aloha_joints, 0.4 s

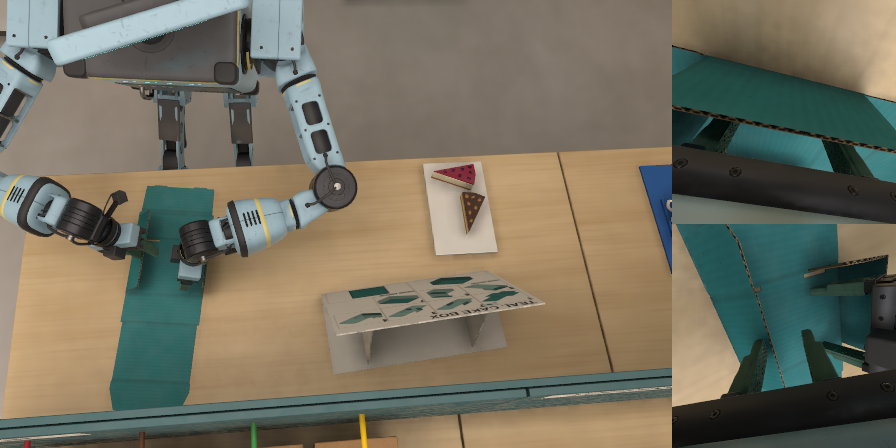R joints 99 34 -73 109 80 -77 71, 476 -54 809, 1 39 -92, 1 92 39, 40. L joints 99 27 -80 99 76 -76 -22, 495 34 757, 0 -31 -95, 100 -1 0, 85. Torso joints 335. Base. Camera 904 338 2090, -37 4 -93, -2 100 5
[1.727, 0.467, -1.390, 1.724, 1.331, -1.327, -0.375, 0.78, 1.722, 0.592, -1.275, 1.896, 1.401, -1.348, 1.240, 0.36, 0.335, 0.000, 0.000, 0.000]

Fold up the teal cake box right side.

[1.711, 0.459, -1.401, 1.706, 1.315, -1.308, -0.383, 0.78, 1.710, 0.596, -1.273, 1.889, 1.402, -1.330, 1.218, 0.36, 0.335, 0.000, 0.000, 0.000]
